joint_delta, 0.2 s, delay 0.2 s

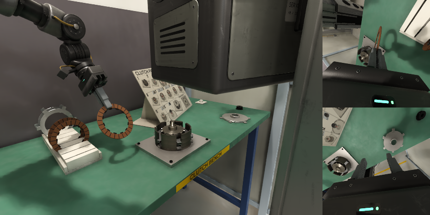R joints 117 41 -117 125 -72 11 -9, 443 -281 242, 0 0 -100, 0 -100 0, 58. L joints 99 41 -115 108 -65 36 93, 393 233 176, -50 -32 -81, 74 34 -59, 3. Torso joints 832. Base. Camera -177 302 328, 87 -40 -29, -43 -90 -4

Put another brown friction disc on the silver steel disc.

L405442544405539633538497 B500500500
